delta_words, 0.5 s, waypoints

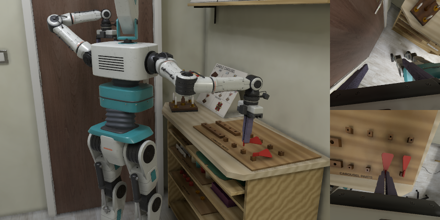R 356 567 1413, -7 100 -2, 34 0 -94, 5. L -360 291 2128, 0 100 0, 83 0 -56, 128. Base. Camera 1492, 0 29 96, 100 1 0

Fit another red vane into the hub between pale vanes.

R left 54 up 52 away 145 tipaway 1 ccw 28 tipleft 1 close 4 L right 0 B500500500
